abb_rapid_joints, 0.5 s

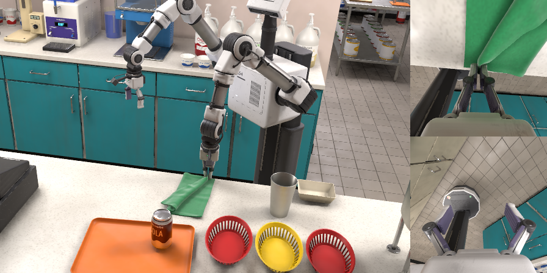R joints 146 5 102 -6 -44 2, 548 -281 1050, 0 0 -100, 0 -100 0, 96. L joints 134 -13 117 36 -22 24, 474 175 903, -4 -5 -100, 76 -65 0, 4. Torso joints 669. Camera 1460 1384 1904, -55 -69 -47, -80 60 6
T_ROB_R: MoveAbsJ [146.0,5.5,101.9,-6.5,-44.0,1.8], vmax, fine, tool0;
T_ROB_R: g_MoveTo 96.0;
T_ROB_L: MoveAbsJ [133.5,-13.4,116.6,36.2,-21.8,24.5], vmax, fine, tool0;
T_ROB_L: g_MoveTo 4.1;
Set_torso [669.0];

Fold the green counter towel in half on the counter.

T_ROB_L: MoveAbsJ [133.4,-13.6,116.4,36.3,-21.9,24.5], vmax, fine, tool0;
T_ROB_L: g_MoveTo 36.2;
